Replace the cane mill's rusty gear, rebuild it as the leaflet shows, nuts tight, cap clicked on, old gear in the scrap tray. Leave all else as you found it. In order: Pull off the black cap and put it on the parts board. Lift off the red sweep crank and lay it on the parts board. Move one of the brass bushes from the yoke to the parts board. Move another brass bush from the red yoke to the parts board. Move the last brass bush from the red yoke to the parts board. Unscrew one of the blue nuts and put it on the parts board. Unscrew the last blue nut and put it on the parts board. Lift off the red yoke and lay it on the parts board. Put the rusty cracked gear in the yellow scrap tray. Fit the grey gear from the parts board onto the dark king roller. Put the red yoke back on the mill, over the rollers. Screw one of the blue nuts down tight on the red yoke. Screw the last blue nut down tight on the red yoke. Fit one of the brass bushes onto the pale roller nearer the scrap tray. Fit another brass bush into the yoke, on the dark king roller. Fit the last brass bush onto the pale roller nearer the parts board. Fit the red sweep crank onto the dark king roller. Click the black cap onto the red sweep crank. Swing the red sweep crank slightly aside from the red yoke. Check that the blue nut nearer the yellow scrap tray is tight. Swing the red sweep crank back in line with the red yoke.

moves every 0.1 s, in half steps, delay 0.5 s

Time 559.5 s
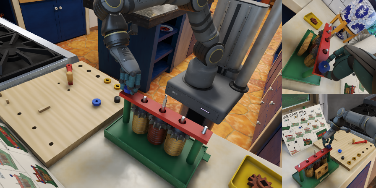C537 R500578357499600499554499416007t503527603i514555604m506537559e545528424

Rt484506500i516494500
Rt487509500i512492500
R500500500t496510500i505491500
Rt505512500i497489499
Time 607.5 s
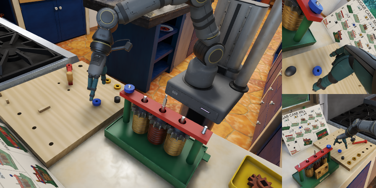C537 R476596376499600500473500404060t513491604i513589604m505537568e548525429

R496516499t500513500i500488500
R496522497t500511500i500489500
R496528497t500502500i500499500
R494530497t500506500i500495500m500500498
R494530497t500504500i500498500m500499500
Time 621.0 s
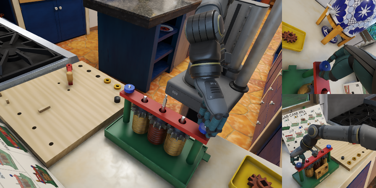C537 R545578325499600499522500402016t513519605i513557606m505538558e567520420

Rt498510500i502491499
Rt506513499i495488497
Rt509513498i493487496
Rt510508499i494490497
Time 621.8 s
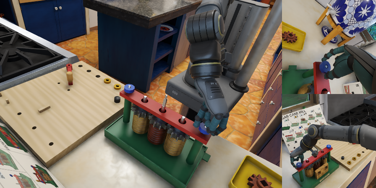C537 R545578325499600499522500402007t500525605i527552605m505538559e567520420

Rt511510497i493490496
Rt511511497i495489496
Rt510513496i497488496
hold
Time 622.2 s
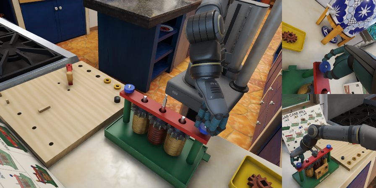C537 R545578325499600499522500402008t502524605i525552605m505538559e567520420

Rt503499500i498501500
Rt502496500i498504500
Rt501496500i499504500
Rt496498500i503503500
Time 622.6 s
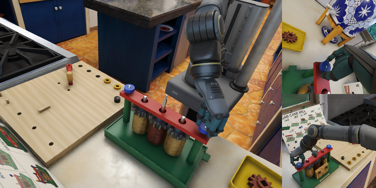C537 R545578325499600499522500403014t509520605i516556605m505538559e567520420

Rt489501500i510500500
Rt485505500i514496500
Rt487506500i513494500
Rt495508499i505492499
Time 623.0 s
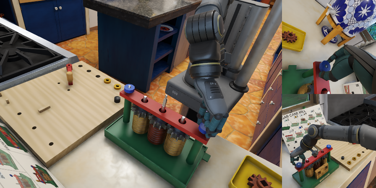C537 R545578325499600499522500402017t513518605i513558605m505538559e567520420

Rt503511499i497489498
Rt509514499i493487497
Rt510508500
Ri494490497
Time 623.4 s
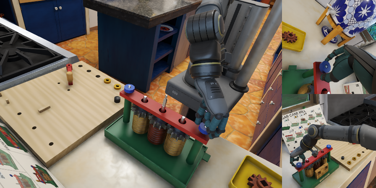C537 R545577325499600499522500402019t504517605i521559606m505538559e567520420

Rt510507499i494490496
Rt510507498i493490496
Rt511508498i493490496
Rt511509497i493489496
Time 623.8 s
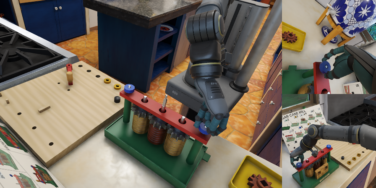C537 R545578325499600499522500402007t500526605i526552605m505538559e567520420

Rt511510497i494489496
Rt510511497i495488496
Rt509512497
Rt504499500i498500500
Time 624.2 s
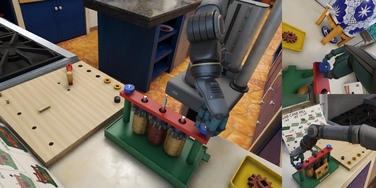C537 R545577325499600499522500402009t503524605i523554606m505538559e567520420

Rt503496500i500503500
Rt502495500i499505500
Rt499496500i502503500
Rt492499500i508501500
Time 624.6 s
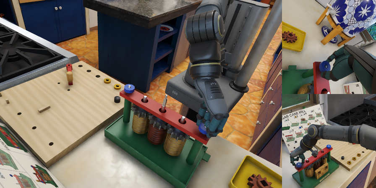C537 R545578325499600499522500402013t510521605i514556605m505538559e567520420

Rt486503500i513497500
Rt485506499i514494499
Rt491508499i508493499
Rt500510500i500490499
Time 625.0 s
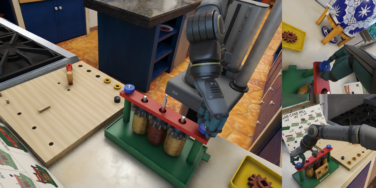C537 R545578325499600499522500402018t514518605i512559605m505538559e567520420

Rt507512500i494488498
Rt509512499i493487497
Rt510507500i494490497
Rt510507499
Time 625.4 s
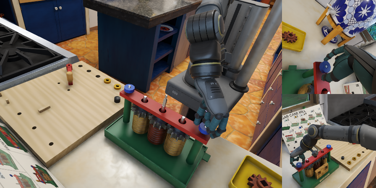C537 R545578325499600499522500402017t501518605i525558605m505538559e567520420

Rt511507499i494490496
Rt511508498i493490496
Rt511509497i492490495
Rt511510497
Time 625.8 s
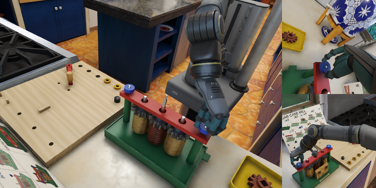C537 R545577325499600499522500402006t500526605i526552605m505538559e567520420

Rt510511497i494489496
Rt509512497
Rt508513497
Rt503498499i498502500
